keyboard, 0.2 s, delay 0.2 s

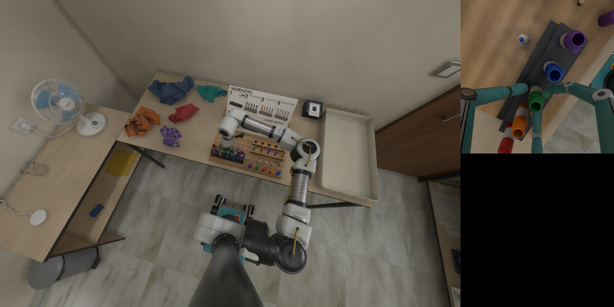R -16 918 374, 0 100 0, -26 0 -97, 31, tips 0 -23 199, 18 10 199, -19 11 199. Base. Camera 999, 0 93 36, 100 0 0

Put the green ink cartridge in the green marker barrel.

> r6 z2
